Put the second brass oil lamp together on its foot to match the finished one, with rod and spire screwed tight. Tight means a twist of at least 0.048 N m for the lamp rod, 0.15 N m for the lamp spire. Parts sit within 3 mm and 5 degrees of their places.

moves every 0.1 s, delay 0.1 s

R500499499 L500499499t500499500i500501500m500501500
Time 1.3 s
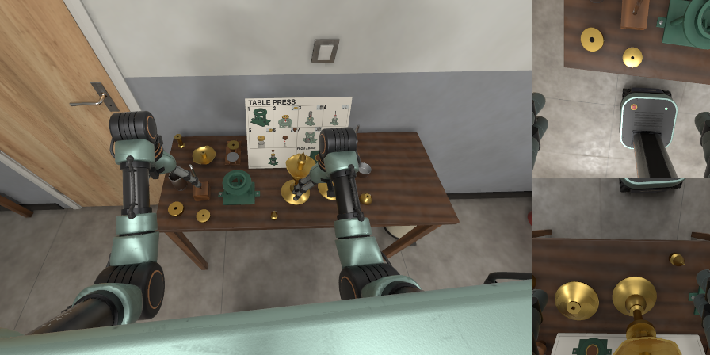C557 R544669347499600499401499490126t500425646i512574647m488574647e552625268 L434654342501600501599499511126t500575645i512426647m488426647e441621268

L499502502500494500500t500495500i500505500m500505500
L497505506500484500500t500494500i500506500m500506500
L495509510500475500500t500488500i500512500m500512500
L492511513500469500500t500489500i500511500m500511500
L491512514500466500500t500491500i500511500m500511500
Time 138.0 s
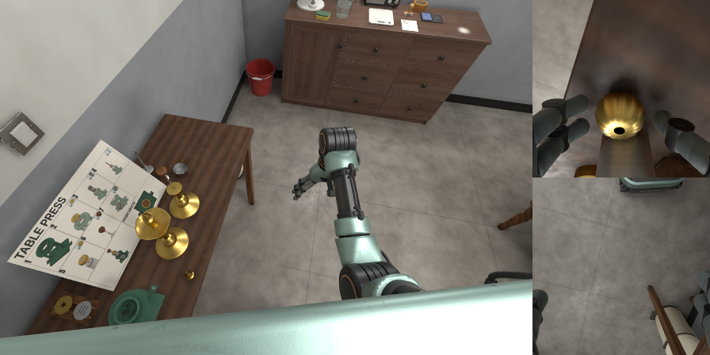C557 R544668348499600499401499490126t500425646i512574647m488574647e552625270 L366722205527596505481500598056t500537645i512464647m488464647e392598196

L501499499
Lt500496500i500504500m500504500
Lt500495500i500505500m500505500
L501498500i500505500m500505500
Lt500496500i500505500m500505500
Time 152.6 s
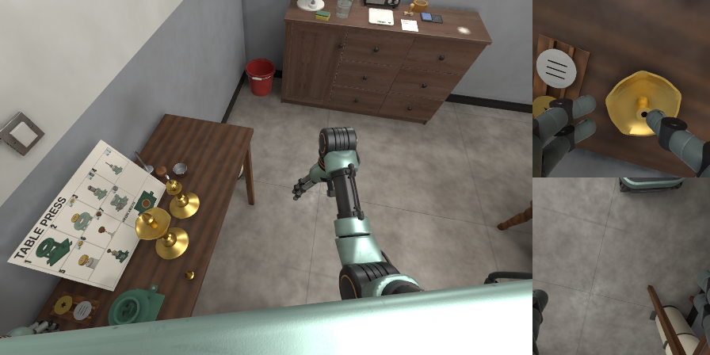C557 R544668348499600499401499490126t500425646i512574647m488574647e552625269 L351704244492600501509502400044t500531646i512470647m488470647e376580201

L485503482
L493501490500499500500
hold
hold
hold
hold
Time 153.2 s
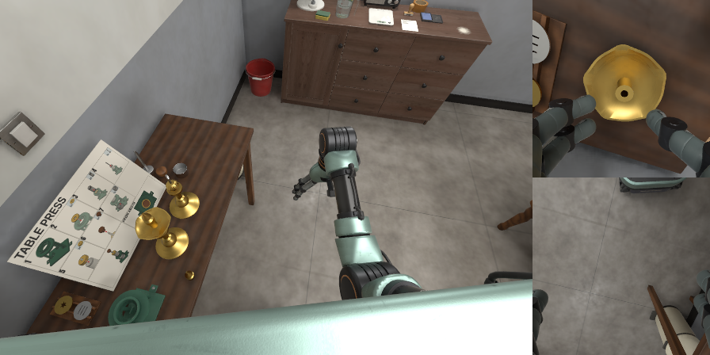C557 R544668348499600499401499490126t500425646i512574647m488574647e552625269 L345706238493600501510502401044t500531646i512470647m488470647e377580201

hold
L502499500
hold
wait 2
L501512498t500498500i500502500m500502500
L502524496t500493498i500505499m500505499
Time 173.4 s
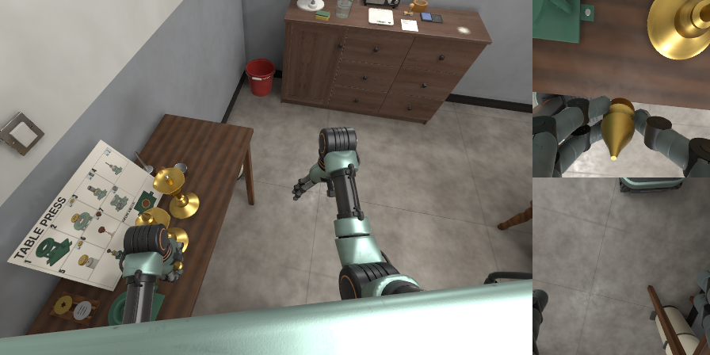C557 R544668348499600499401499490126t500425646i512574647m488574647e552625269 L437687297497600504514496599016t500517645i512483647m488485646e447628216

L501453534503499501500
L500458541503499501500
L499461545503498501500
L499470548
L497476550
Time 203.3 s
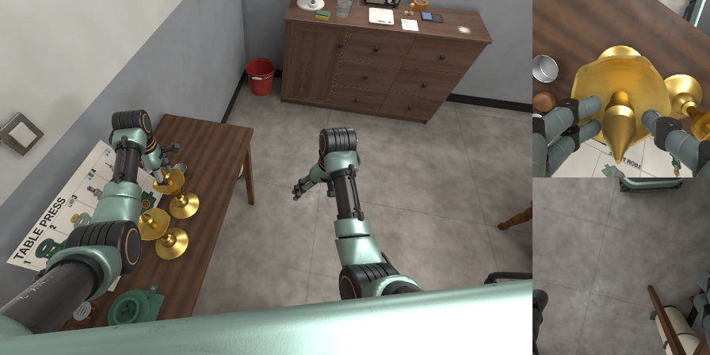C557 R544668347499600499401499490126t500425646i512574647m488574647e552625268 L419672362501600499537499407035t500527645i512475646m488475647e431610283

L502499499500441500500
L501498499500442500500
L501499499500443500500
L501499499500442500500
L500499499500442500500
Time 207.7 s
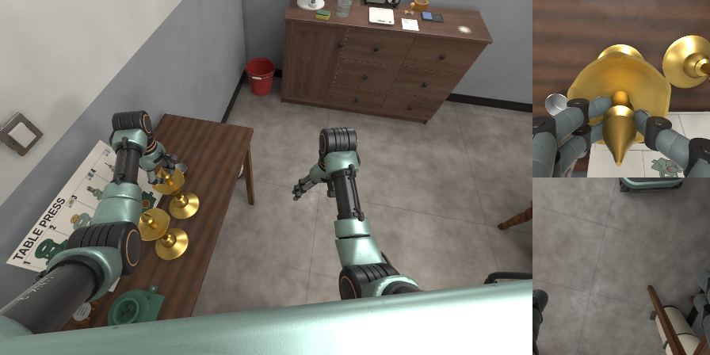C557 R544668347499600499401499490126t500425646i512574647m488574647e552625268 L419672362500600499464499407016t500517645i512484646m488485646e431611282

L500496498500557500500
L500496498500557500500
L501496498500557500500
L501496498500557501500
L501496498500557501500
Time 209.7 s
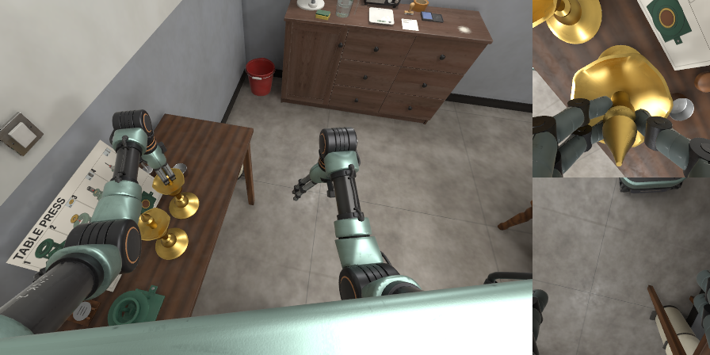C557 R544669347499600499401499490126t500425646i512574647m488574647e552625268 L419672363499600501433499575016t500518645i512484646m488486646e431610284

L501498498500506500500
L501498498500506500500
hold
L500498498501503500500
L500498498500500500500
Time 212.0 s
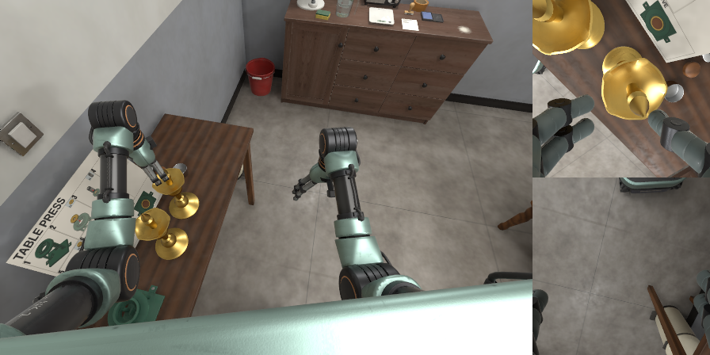C557 R544669347499600499401499490126t500425646i512574647m488574647e552625268 L421652353497599512439489579048t500533645i512468647m488468647e430617273

L508486456510500502500t500505500i500495500m500495500
L507487459509500501500t500502500i500498500m500497500
L506490468507500501500t500504500i500496500m500496500
L504493477505500501500
L502497488503500500500
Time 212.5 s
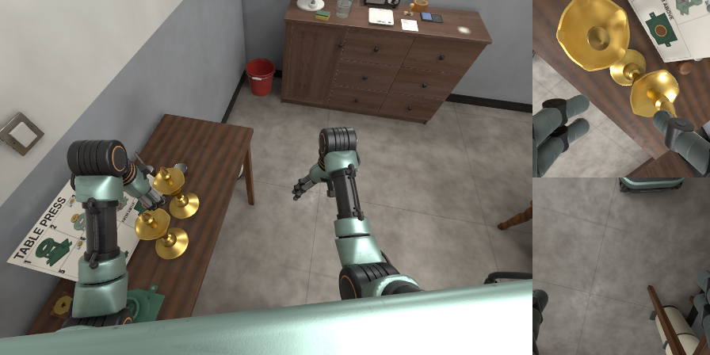C557 R544668347499600499401499490126t500425646i512574647m488574647e552625269 L425646334494596528440474576057t500538645i512464647m488463647e430627249

L501499495
L500499499500500500500
hold
hold
hold
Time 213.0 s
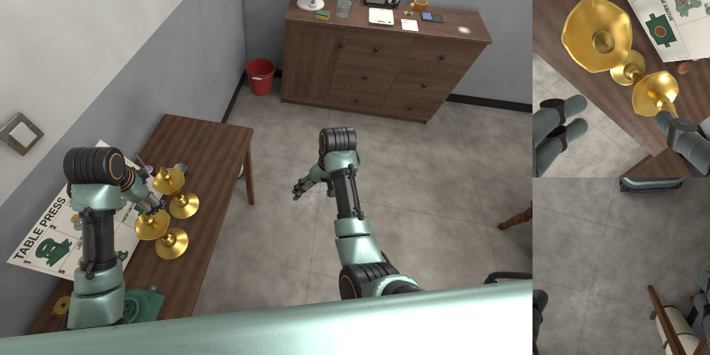C557 R544669347499600499401499490126t500425646i512574647m488574647e552625269 L425646332494595530440472575060t500539645i512462647m488462647e430628245

hold
hold
hold
hold
hold
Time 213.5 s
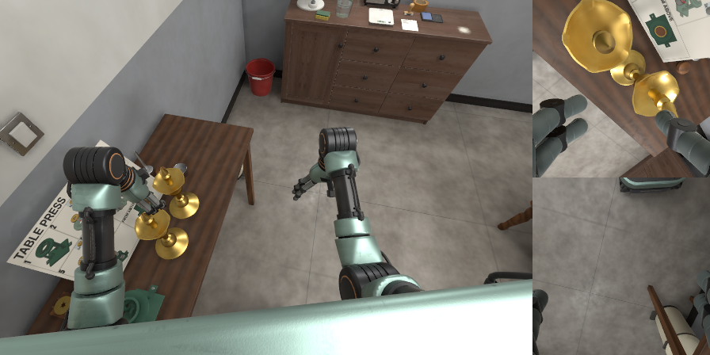C557 R544668347499600499401499490126t500425646i512574647m488574647e552625269 L425646332494595530440473575060t500539645i512462647m488462647e430628245

hold
hold
hold
hold
hold
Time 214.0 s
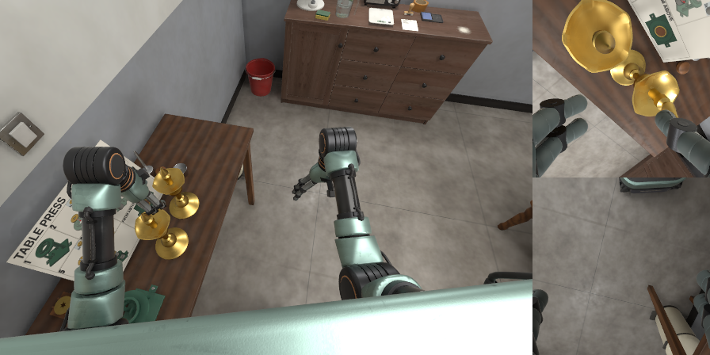C557 R544669347499600499401499490126t500425646i512574647m488574647e552625269 L425646332494595530440473575060t500539645i512462647m488462647e430628245

done
